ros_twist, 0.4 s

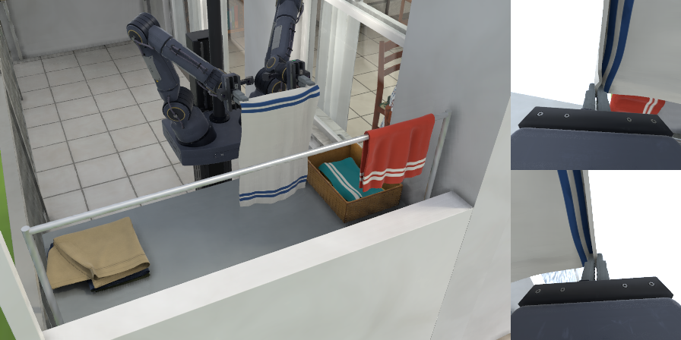R 516 -124 1346, 99 0 16, -16 0 99, 3. L 516 110 1344, 99 1 16, 16 -1 -99, 3. Base. Camera 1794 -693 2143, -72 34 -60, 43 90 0

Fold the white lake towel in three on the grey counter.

right_twist: {linear: {x: 0.116, y: -0.009, z: -0.040}, angular: {x: -0.01, y: 0.32, z: 0.00}}
right_gripper: {position: 0.001}
left_twist: {linear: {x: 0.117, y: -0.009, z: -0.037}, angular: {x: 0.01, y: 0.33, z: 0.00}}
left_gripper: {position: 0.001}
cmd_vel: {linear: {x: 0.000, y: 0.000}, angular: {z: 0.000}}
